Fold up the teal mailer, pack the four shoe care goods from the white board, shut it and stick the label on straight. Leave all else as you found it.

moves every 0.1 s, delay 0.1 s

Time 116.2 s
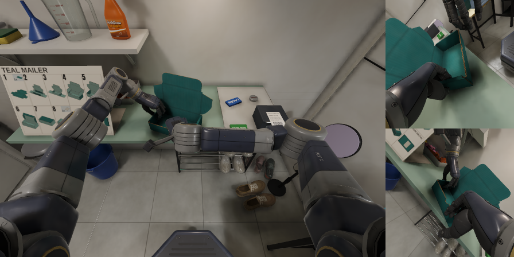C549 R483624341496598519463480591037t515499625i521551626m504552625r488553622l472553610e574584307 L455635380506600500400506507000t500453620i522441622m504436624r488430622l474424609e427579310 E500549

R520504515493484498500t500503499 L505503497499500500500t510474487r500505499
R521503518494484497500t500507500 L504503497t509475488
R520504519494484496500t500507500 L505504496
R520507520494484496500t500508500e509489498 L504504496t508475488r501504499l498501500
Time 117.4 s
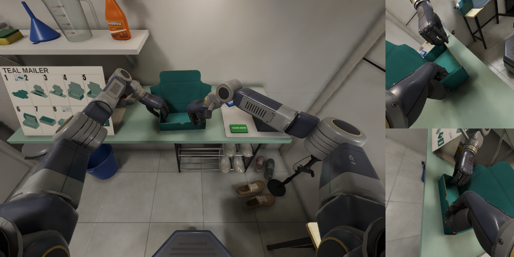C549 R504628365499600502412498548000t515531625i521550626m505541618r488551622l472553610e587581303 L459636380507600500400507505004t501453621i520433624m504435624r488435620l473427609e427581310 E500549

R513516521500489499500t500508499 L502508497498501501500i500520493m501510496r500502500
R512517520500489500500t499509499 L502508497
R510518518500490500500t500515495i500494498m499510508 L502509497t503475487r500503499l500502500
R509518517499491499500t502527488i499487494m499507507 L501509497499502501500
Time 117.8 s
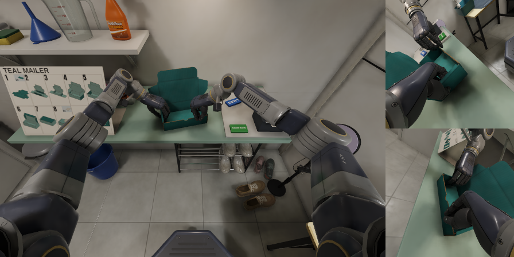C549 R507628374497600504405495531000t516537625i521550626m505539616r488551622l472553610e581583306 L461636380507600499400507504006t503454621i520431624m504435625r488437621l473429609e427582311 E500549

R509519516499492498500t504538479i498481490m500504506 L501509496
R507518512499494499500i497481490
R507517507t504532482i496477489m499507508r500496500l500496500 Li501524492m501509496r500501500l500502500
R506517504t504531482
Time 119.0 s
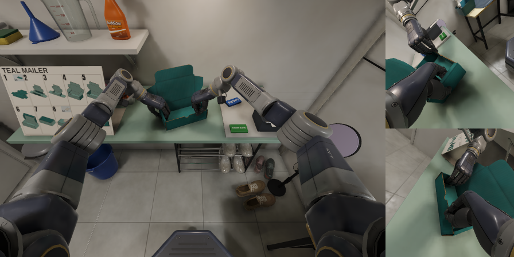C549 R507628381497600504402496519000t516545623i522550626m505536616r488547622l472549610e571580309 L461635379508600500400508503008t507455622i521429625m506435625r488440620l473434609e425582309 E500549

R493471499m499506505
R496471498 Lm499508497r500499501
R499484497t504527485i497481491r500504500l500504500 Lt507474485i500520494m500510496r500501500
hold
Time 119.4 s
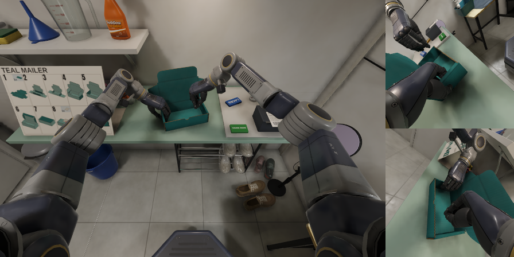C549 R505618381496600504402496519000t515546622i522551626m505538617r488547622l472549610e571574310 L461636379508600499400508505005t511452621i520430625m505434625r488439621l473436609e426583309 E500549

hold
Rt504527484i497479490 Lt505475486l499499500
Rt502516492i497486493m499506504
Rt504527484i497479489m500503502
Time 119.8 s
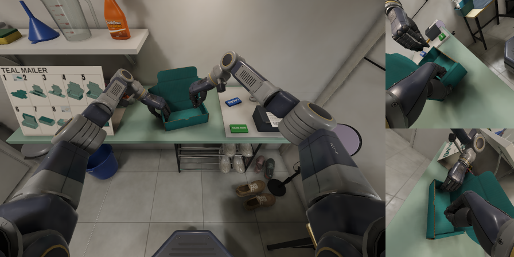C549 R505617381496600504402496519000t515548622i522553626m505539618r488551622l472553610e570574310 L461636379508600499400508505005t511452621i520430625m505435625r488439621l473436609e426582309 E500549

R500501498t505529483i498477489m500502502
hold
Lt504475486l500501500
Rt504525485i497477489m500502502
Rt504524486i497478490 Lt503476486
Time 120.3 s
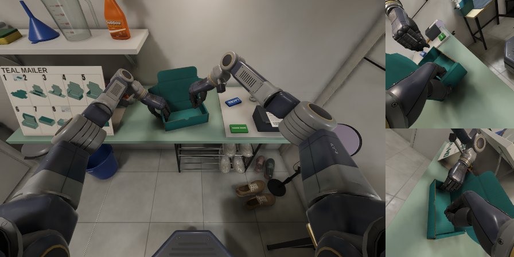C549 R505617380496600504402496519000t515549621i522553626m505540619r488551622l472553610e571574310 L461636379508600499400508505005t511452621i520430625m505435625r488439621l472436609e426582309 E500549

hold
hold
Lt502476487l500499500
Rt504523486i496479490
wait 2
R492514509t504526485i496478490
R485527516t502513492i497488494m500509504r499505501l499505500 Lt501476487r500502499l500501500
R487532509t500491501i499506500m499515505r500511500l499512500
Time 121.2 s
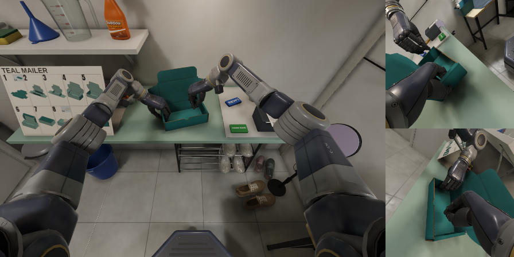C549 R503621383496600503402496519000t515549621i522553626m505540619r488551622l472553610e567574311 L461636379507600499400507505005t510452621i520430625m505435625r488439621l472435609e425583309 E500549

R495529499t499476503i500513500m499526507r500514500l500517500
R501518488t499476503i500513500m499523506r501510499
R503507480i499511499m500515503r500509500l501508499e526509494 Lt500477487r501503499l500499500
R502502475m500508501
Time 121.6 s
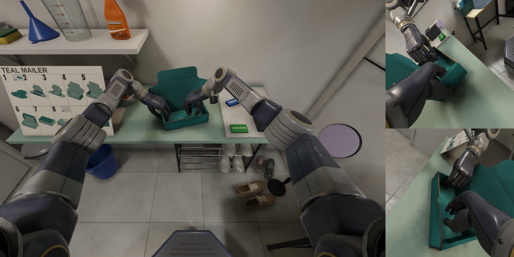C549 R501631382497600504402496519020t515529624i522565626m504563625r488565621l472569610e563580310 L461636379508600499400508505005t510452621i520430625m505435625r488439621l473436609e426583309 E500549

R500502475
R498501476 Lt500477487r500505498
R498499478m500501500 Li500517495r500507498l500501500
R498500480
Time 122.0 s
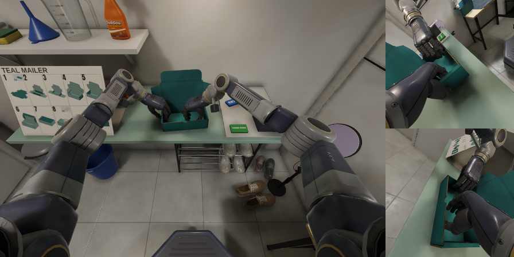C549 R501631371496600504402496519029t514525624i521569625m504569626r488569622l473571609e575583307 L461636379507600499400508505004t507453621i520433624m505435625r488437621l473435609e426583309 E500549

R498498483 Li500514496r501508497
R498485496t501499501e502490502
R498471509500501500500
R495466508501505501500 Li500511497
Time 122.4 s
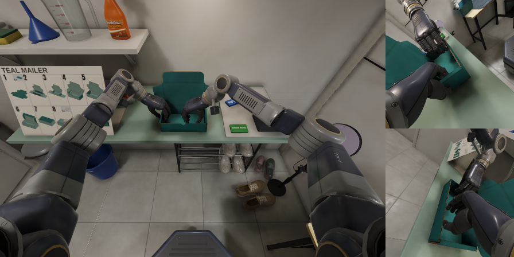C549 R500627368497600504402496519029t515524624i521569625m504569625r488569622l473571609e579582306 L461636379507600499400507506003t506453621i521435624m505435624r488436621l473435609e426583309 E500549

R493470501503510503500
R492481497504514504500
R492493495504516505500
R492499494505517505500e514498494
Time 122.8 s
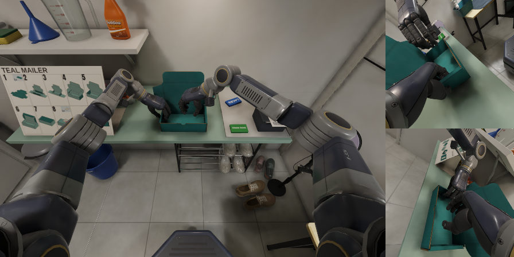C549 R497616368493599509407490535030t515524625i521569625m504569625r488569622l473571609e581577306 L461636379507600499400507506004t506453621i521434624m505435624r488436621l473435609e426583309 E500549

R492501493505517505500e514495494
R492501492505517506500
R492501491504516506500
R492501491504516506500
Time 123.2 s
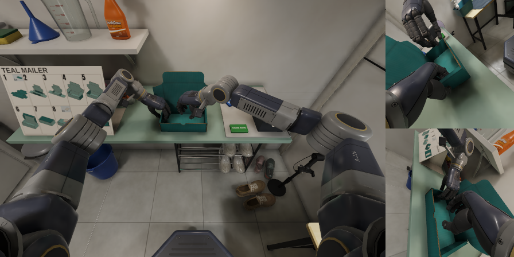C549 R494617366489598518418481554030t515524625i521569625m504569625r488569622l473571609e587576303 L461636379507600499400507506004t506453621i521434624m505435624r488436621l473435609e426583309 E500549

R492501492504517505500 Lt503476488r501509496l499501500
R492500493504517505500
R492500493505517505500e492517500
R492500493505517505500
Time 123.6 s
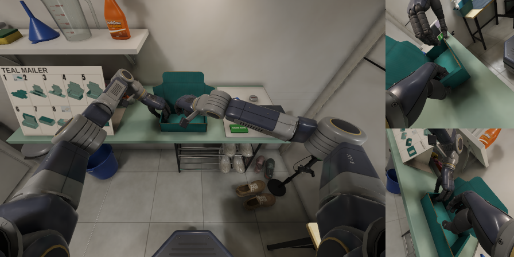C549 R490617363487595528438470572030t515524625i521569625m504569625r488569622l473571609e587580302 L461636379507600499400507506004t506453621i521435624m505435624r488436621l472435609e426583309 E500549

R492501492505517505500
R493502491505517505500
R493502491505517505500
R490502493506516505500
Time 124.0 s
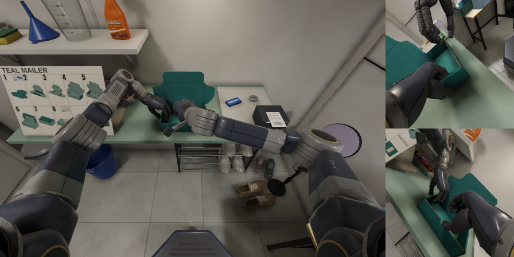C549 R487617360488592537458462582030t515524625i521569625m504569625r488569622l473571609e581589302 L461636379507600499400507506004t506453621i521435624m505435624r488436621l472435609e426582309 E500549

R487504494507516505500e472515503
R479509496509515505500e465514504 Lt504477489r501508497
R470514498511512504500e457514503
R462520500513510503500e451514500
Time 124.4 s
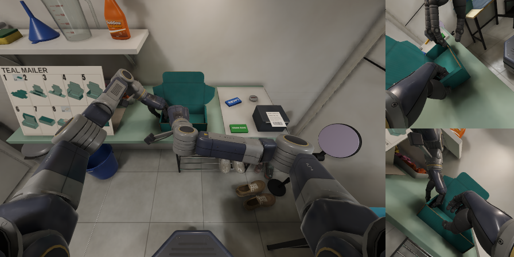C549 R479620358491586551484448584030t515524625i521569625m504569625r488569622l473571609e569597303 L461636379507600499400507506004t506453621i521435624m505435624r488436621l472435609e426582309 E500549

R461522501513508502500e450511498
R474514500509504501500
hold
R501500500 L499506497
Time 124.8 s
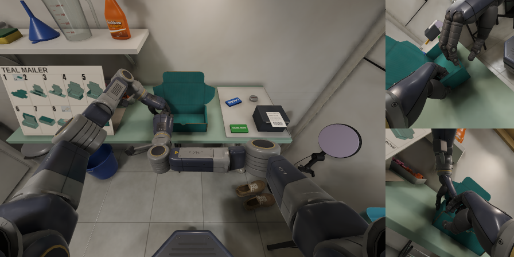C549 R467627359495577564492436577030t515524625i521569625m504569625r488569622l473571609e551601303 L462636379507600499400508506004t506453621i521434624m505435624r488435621l472435609e426582309 E500549

hold
hold
Ll501501500
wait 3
R500500506
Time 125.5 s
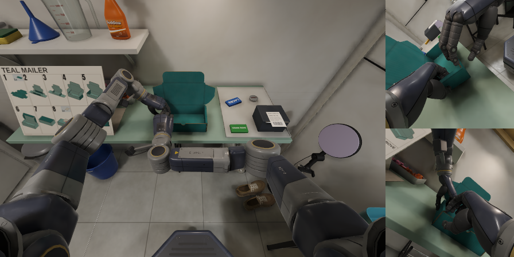C549 R467627359495577564492436576030t515524625i521569625m504569625r488569622l473571609e550602303 L461636379507600499400507506004t506453621i521434624m505435624r488435621l473434610e426582309 E500549

R499501510500501501500
R500504509
R500506505499500500500
R501507503 L499507497
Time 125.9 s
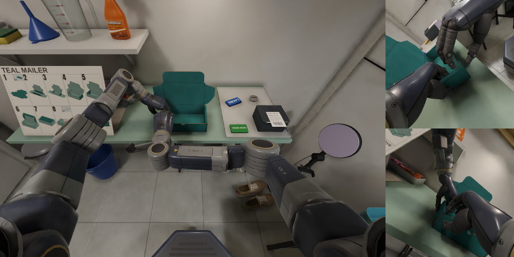C549 R466627362495577564494436576030t515524625i521569625m504569625r488569622l473571609e550601303 L461636379507600499400507506004t506453621i521434624m505435624r488435621l473434610e426582309 E500549

R500508501499500500500 L499509497
R501508501498500500500 L499510497
R501509502 L499512497
R501510503497500499500i500497501 L500513498t505477489r500509496l500502499
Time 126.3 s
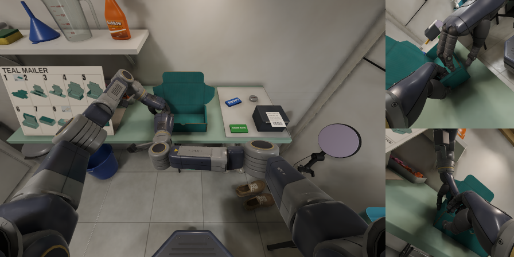C549 R466629363494577563493436577031t515524625i521571625m504569625r488569622l473571609e550602303 L461636379507600500400507506004t506453621i521434624m505435624r488435621l473434610e426583310 E500549

R501511503 L500514498t513471484i499514495m500509497r500503500l500501499
Ri500494500 L500514498
hold
Ri500492499
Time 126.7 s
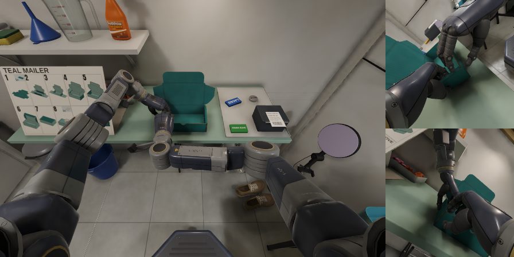C549 R466630364494577563493437577032t515524625i521573626m504569625r488569622l473571609e550603304 L461637380508600500400508506003t507453621i521434624m505435625r488435621l473434609e427582311 E500549

Ri500492499
Ri500491499 Lt509478489i499511497m500507498l500501500
Lt503492497i500504499m500502499r500501500
Ri500490499 Lt500501500i500499500m500499500r500499500l500499500
Ri500489498 Lt500502500i500498500m500498500r500498500l500498500
hold
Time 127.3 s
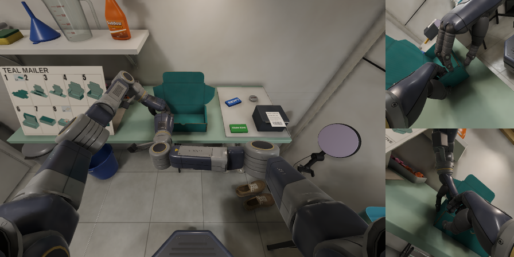C549 R466630364494577563493436577031t515524625i521572626m504569625r488569622l473571609e550602303 L461638379507600500400507506006t508454622i521433624m505433625r488434622l473434609e428583310 E500549

R502510502496501499500i500489498 L501501499l500499500
R501511502495501499500i500489498 L501499498r500501500l500502500
L502499499i500501500r500503500
Ri500489498 L502498500i500503500m500502500r500504500
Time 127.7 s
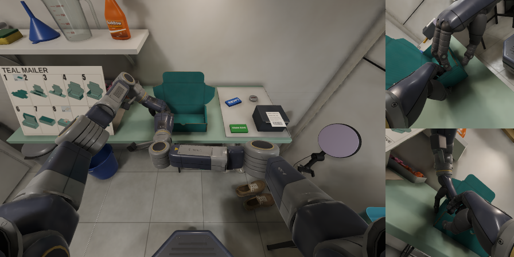C549 R466629364494578563494437577031t515524625i521571626m504569625r488569622l473571609e550602303 L461640378507600499400507506009t507456622i521432624m505432625r488432622l473432609e427584310 E500549

Li500505500m500504500
Ri500488498 Lt501497499i500506500m500505500
Li500506500m500504500
Li500506499
Rt500499500i500489498m500501500r500501500l500501500 Lt501498499i500504499m500501500r500498500l500498500
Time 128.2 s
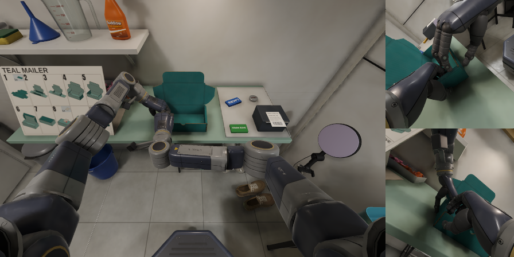C549 R466629364494578562494437578030t515524625i521570626m504569625r488569622l473571609e549602303 L462639378507600498400507506007t508458622i521436625m505436625r488436622l473434609e427583310 E500549

Lt504518501i500492500m500490500r500490500l500490500
Lt506527501i500485500m500488500l500487500
Lt507527501i500483500m499486500r500489500
Ri500489497 Lt504514501i500492500m499493500
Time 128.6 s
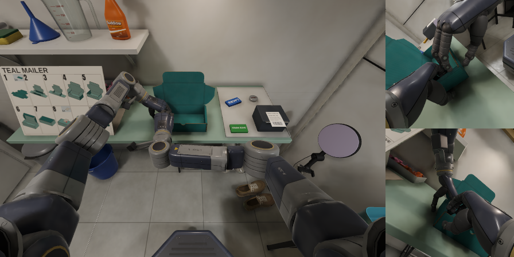C549 R466629364494578562494437578032t515523625i521570626m504570625r487570622l473572609e549602303 L462639379507600499400507506034t512476623i521427625m505427625r488427622l473424609e427583310 E500549

Lt501503501i500499500m500498500
R502509500496500498500 Lt500499501
R505496497494500498500i499489498 Lm500501500
R509481495492501499500e508489506 L501497499
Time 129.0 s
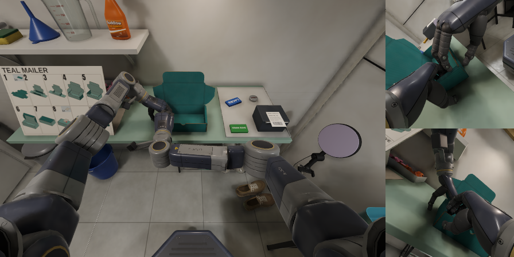C549 R467629364494579561493439579032t515523625i522570625m504570625r487570622l473572609e550602303 L462639378507600498400507506046t515484624i521422625m504423625r488422622l473421609e428583309 E500549

R520471497488502499500e514485508 L502480499500501501500
R531469501485503498500i500504501e521484508 L502462499501501502500
R541479505484504499500i500509502e526489504 L503456499501499502500
R547488509484505500500i500509502e529493500 L503463500500496502500
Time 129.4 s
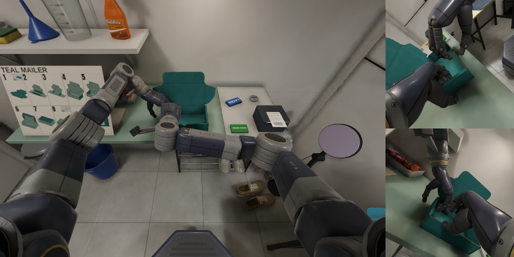C550 R477619362498589545495454589028t515523625i521562624m504570625r487570622l473572609e556597305 L462629378505600499400505506046t515484625i521423625m504423625r488422622l473421609e426580309 E500549

R550493513485505500500i500506501e529494498 L503477499500490501500
R550493515485505500500e527493498 L501490498500484500500
R549492515486506500500e524492498 L500497497500481500500
R549493514486506500500e521492498 L500498497500481500500
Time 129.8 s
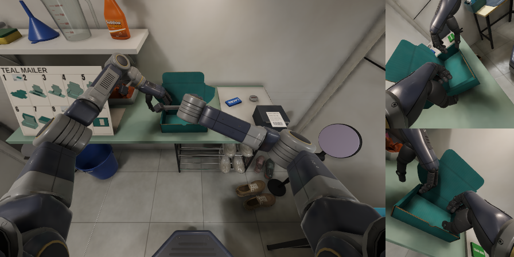C550 R498616367500597524503476597031t515523625i521570625m504570625r487570622l473572609e568594304 L463620378503600500401503488046t515484625i521423625m504423625r488422622l473421609e418580306 E500549

R551496512487506500500e522493496 L500498497500481500500
R553500511489505500500e523496493 L501499497499481500500
R553503512491505500500e522499491 L501499498499482500500
R548505511492505501500e519499492 L500500498500482501500e488503491
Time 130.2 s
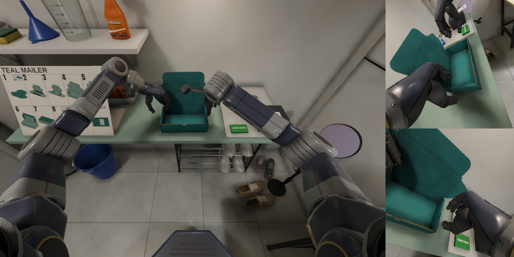C550 R521615372501600506511494599032t515523625i521570625m504570625r487570622l473572609e579591302 L463620378503600500408503461046t515484625i521423625m504423625r488422622l473421609e410585301 E500549

R530504507 L499499498500481501500
R510501502499501500500 L500499498500481500500
L500500497500481500500
L500500498500481500500
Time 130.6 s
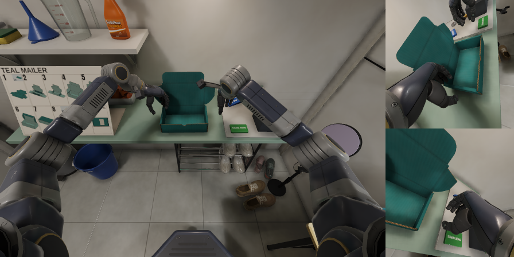C550 R531616375499600500515500599032t515523625i521570625m504570625r487570622l473572609e584591299 L462619378502600500421502439046t515484625i521423625m504423625r488422622l473421609e404586297 E500549

L501499498500481500500e494498496
L501499498500482500500
L501499498499482501500
L501500498499481500500
